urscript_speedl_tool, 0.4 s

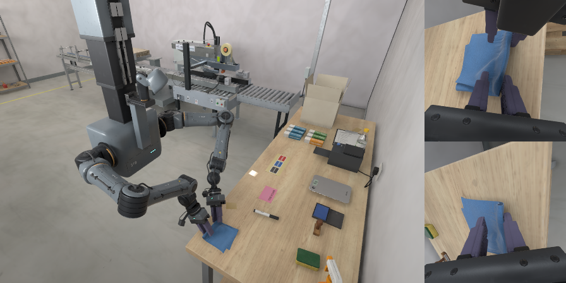R -16 965 723, 47 83 -30, -70 56 45, 29. L 29 962 795, 9 69 -72, -70 56 45, 24. Base. Camera 1898, 0 53 85, 100 0 0

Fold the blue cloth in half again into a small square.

speedl(in_tool([0.001, -0.013, -0.096, -0.16, -0.01, 0.00]), a=5) # right
rq_move(133) # right
speedl(in_tool([0.050, -0.013, -0.079, -0.14, 0.01, -0.08]), a=5) # left
rq_move(132) # left
set_base([0.000, 0.000, 0.000])
